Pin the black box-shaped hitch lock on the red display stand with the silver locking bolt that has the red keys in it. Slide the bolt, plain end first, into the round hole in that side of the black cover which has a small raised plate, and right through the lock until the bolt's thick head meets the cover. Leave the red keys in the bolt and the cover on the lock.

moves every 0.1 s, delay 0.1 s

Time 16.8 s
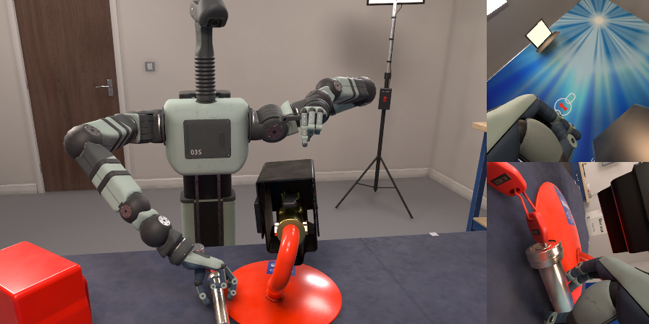C517 R485636434524588460597482517036t513515604i519565605m505563605r491533555e401559482 L534552453483571432516570570000t517463568i514460605m505463562r491466556e591538558

R498501501t500504500i501495500m500495500
Rt500504500i501495500m500495500
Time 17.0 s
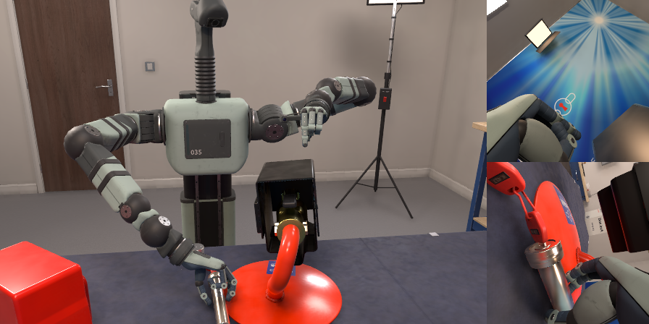C517 R485636434524588460597481516031t513518604i519562605m505560605r491533555e401559482 L534552453483571432516570570000t517463568i514460605m505463562r491466556e591538558

Rt500504500i500495500m501500500
Rt500504500i500495500m500501500
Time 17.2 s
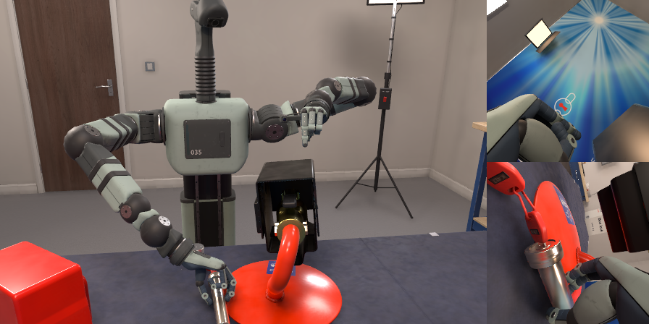C517 R485636434524588459597481516026t513520604i520559605m505559606r491533555e401559482 L534552453483571432516570570000t517463568i514460605m505463562r491466556e591538558

Rt500499500i500495500
Rt500504499i500498499m500496499
Rt501511497i499495498m500493498r500501498
